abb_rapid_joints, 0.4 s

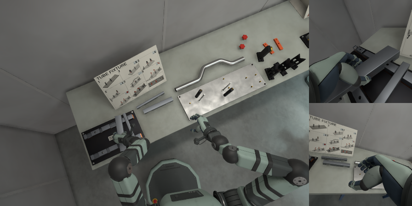R joints 153 40 58 130 53 0 22, 457 -101 301, 11 43 -89, 98 -21 1, 47, tips 12 10 105, 18 69 105, 3 69 106, -11 69 102. L joints 132 10 22 117 61 6 96, 496 305 112, 42 0 -91, 0 -100 -1, 35, tips 13 -15 104, 18 -63 105, 3 -63 105, -11 -62 102. Torso joints 751. Base. Camera 348 106 1258, 26 -3 -97, -16 -99 -1
T_ROB_R: MoveAbsJ [152.6,39.8,57.9,130.0,53.2,0.4,22.0], vmax, fine, tool0;
T_ROB_R: g_MoveTo 46.6;
T_ROB_R: Set_thumb [12.2,9.6,104.5];
T_ROB_R: Set_index [17.7,68.9,105.1];
T_ROB_R: Set_middle [3.2,68.7,105.6];
T_ROB_R: Set_ring [-10.6,68.8,102.5];
T_ROB_L: MoveAbsJ [131.8,9.9,21.7,117.4,61.3,6.3,95.6], vmax, fine, tool0;
T_ROB_L: g_MoveTo 34.7;
T_ROB_L: Set_thumb [12.7,-15.4,104.4];
T_ROB_L: Set_index [18.0,-62.8,105.0];
T_ROB_L: Set_middle [2.9,-62.6,105.1];
T_ROB_L: Set_ring [-10.6,-62.3,102.2];
Set_torso [751.4];
Set_base [0.0,0.0,0.0];

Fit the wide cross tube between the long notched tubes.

T_ROB_R: MoveAbsJ [152.6,39.8,57.9,130.2,53.2,0.4,22.1], vmax, fine, tool0;
T_ROB_R: g_MoveTo 46.8;
T_ROB_R: Set_thumb [12.4,9.7,104.5];
T_ROB_R: Set_ring [-10.5,68.6,102.5];
T_ROB_L: MoveAbsJ [127.9,11.6,18.7,111.4,62.6,2.6,98.3], vmax, fine, tool0;
T_ROB_L: g_MoveTo 19.7;
T_ROB_L: Set_thumb [14.0,-36.7,99.0];
T_ROB_L: Set_index [17.7,-50.4,102.3];
T_ROB_L: Set_middle [3.9,-56.6,103.1];
T_ROB_L: Set_ring [-10.4,-59.8,102.4];
Set_base [-0.1,0.1,0.0];
